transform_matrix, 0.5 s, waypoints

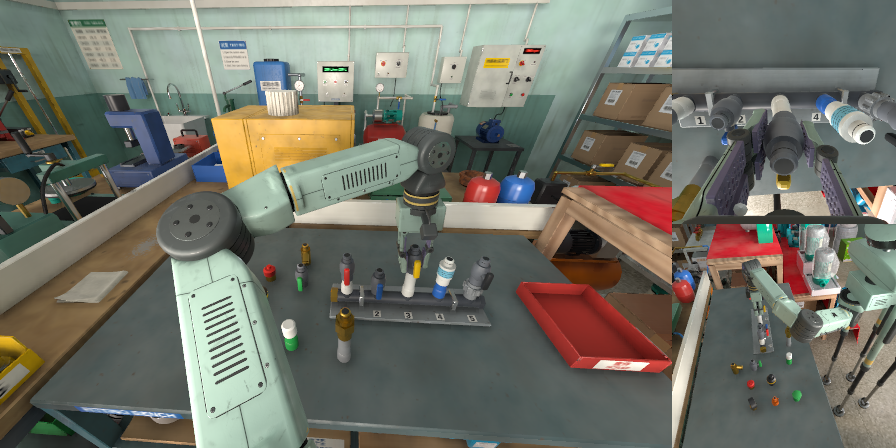R 666 -166 152, 0 -8 -100, -4 -100 8, 33. Base. Camera 246 0 514, 84 1 -54, 2 -100 0
matrix: 0.999 -0.044 -0.001 0.666 -0.044 -0.995 -0.085 -0.166 0.003 0.085 -0.996 0.152; gripper: 0.033
base: 0.000 0.000 0.000

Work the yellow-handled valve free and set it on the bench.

matrix: 0.999 -0.042 -0.004 0.665 -0.042 -0.996 -0.074 -0.161 -0.001 0.074 -0.997 0.158; gripper: 0.023
base: 0.000 0.000 0.001
